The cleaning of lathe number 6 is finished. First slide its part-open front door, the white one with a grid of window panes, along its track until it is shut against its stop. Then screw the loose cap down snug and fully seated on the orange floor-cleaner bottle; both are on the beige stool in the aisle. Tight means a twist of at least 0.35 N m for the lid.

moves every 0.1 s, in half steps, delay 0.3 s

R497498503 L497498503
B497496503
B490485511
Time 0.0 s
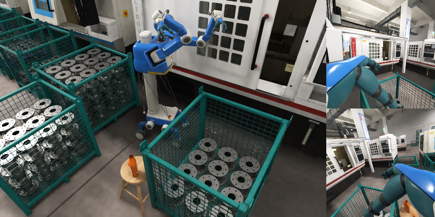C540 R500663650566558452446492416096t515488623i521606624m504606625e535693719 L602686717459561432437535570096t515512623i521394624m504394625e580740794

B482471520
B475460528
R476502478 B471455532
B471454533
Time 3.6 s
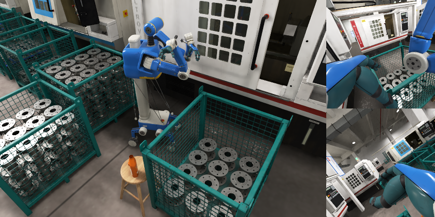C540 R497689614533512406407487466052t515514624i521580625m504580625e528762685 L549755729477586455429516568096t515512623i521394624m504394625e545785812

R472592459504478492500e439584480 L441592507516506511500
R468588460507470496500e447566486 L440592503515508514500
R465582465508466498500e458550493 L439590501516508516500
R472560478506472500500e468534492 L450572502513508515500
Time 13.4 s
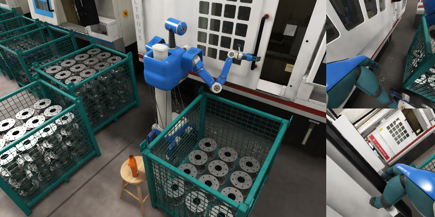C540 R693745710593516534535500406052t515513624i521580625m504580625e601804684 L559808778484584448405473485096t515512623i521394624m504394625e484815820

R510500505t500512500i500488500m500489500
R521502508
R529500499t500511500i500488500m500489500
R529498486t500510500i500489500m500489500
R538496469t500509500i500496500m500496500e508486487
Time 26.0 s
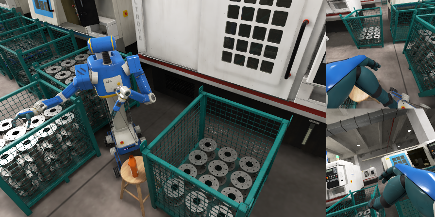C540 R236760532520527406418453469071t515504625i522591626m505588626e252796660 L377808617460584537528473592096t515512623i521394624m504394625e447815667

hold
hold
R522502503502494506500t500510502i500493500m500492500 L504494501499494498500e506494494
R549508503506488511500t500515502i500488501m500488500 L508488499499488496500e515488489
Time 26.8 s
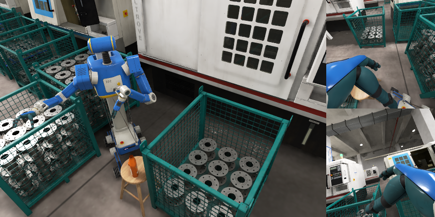C540 R242762532524530408421450464082t515499625i524594626m506597625e252795661 L377807616460585535523472593096t515512623i521394624m504394625e449814666

R612528501513470527500t500502500i500498500 L515478493499470492500e530462465
R611530504513470527500t500506500i500497500m500496500 L516480492498470492500e530462469
R609530504513470527500t500498500i500501500m500499500 L518482492498470492500e530460471
R609528504513470527500t500505500i500497500m500497500 L518484492496470493500e529458472
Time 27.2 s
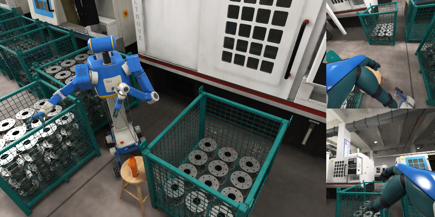C540 R264768532532544416439442446073t515503625i524591626m506592625e248790662 L380803614458587527503472596096t515512623i521394624m504394625e455808660

R607530505511468526500t500498500i500501500m500501500 L518484490496470495500e526458470
R605532505511468526500 L518486490496470495500e525458473
R604534508511468526500 L520488491496470495500e524458477
R602532509508468525500 L522490491494470496500e523460482
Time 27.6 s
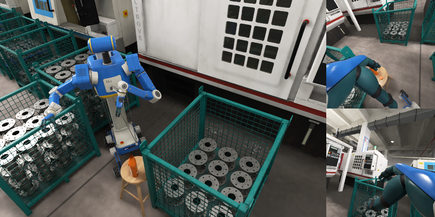C540 R286775532538557428463438431068t515506625i524589626m506589625e244782659 L383800612458589516481474595096t515512623i521394624m504394625e461800654

R600532509508468525500 L524492490494472496500e523460482
R600532509508466525500 L524494490494472496500e522460482
R597534512508466525500 L526494489492470496500e522460484
R594536516507466523500 L526498489491470499500e522462489
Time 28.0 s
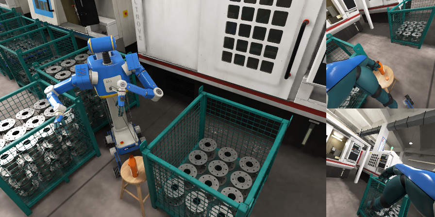C540 R306783533541569440490438422072t515504625i524590626m506590625e240773650 L387798609459591505461478589096t515512623i521394624m504394625e466792650

R592534516507466523500 L528500489491472499500e523464493
R592534516507464523500 L528502489489472499500e520466496
R587534516506464523500 L530502488489472499500e513480500
R584536519505464522500 L530506488489472499500
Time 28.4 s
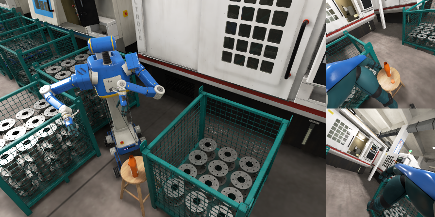C540 R325791536541578454518443420072t515504625i524590626m506590625e240763637 L392798606461592492444483581096t515512623i521394624m504394625e470785647

R583536521504466520500 L532508487489472499500
R581536522504464520500 L532510487487472500500
R579538522504464520500 L532512489485472501500
R577536523504464520500 L532514489485472501500
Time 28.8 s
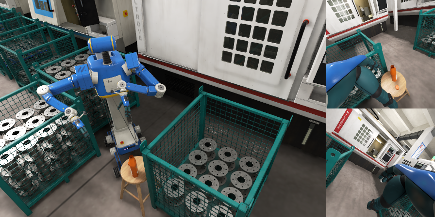C540 R342799539538586466545451425072t515504625i524590626m506590625e245753621 L398799602464591478429489570096t515512623i521394624m504394625e473781647

R576538528504462520500 L534516487485474501500
R574538526502462520500 L537518486484474501500
R570540527504462518500 L538522488482474504500e513510525
R571540529504462518500 L538522488482474504500
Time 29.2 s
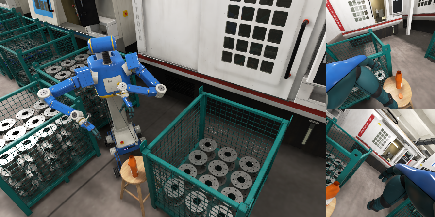C540 R357808543532592477568461438072t515504625i524590626m506590625e252752607 L404802599469588463417494556096t515512623i521394624m504394625e474783650

R565540531504462518500 L537524486482476502500
R561540533502462518500 L537526486482476502500
R560542535501462516500 L538528488482476502500
R560540535501462516500 L538530488480476504500
